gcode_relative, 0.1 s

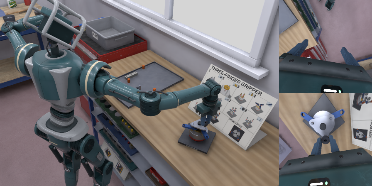R 204 -727 152, 0 0 -100, 83 -55 0, 26. L 331 248 287, 0 0 -100, -42 91 0, 110. Base. Camera -762 -862 1023, 71 37 -60, 45 -89 -1

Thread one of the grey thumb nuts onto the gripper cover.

T1 G91 G1 X0.3 Y0.1 Z-0.9 A0.0 B0.0 C0.0 S0.0
